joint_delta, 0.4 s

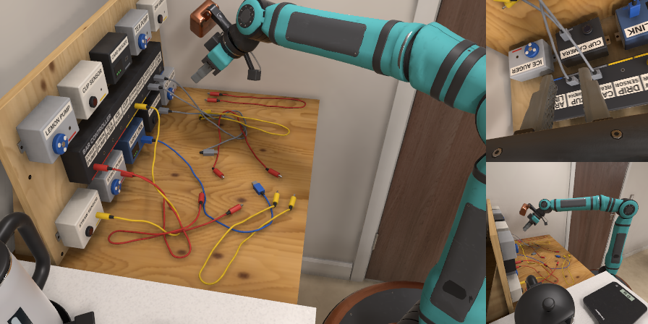R joints 59 -3 102 27 43 -39, 485 -564 185, 59 -37 -72, 54 84 1, 26. Camera 555 428 738, -13 -75 -65, -98 18 -1

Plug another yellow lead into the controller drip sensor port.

R493485509307542765500
